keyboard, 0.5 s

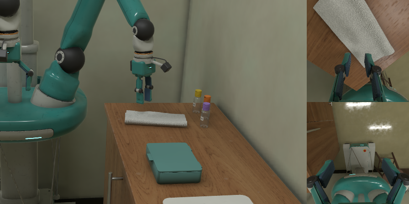R -356 469 1291, 0 100 0, -98 0 -20, 96. L 12 589 1632, 8 100 -6, -62 0 -78, 30. Camera 1458, 3 35 94, 100 -7 0

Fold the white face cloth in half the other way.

L> a47 f15 s26 i9 e39 l9 x1
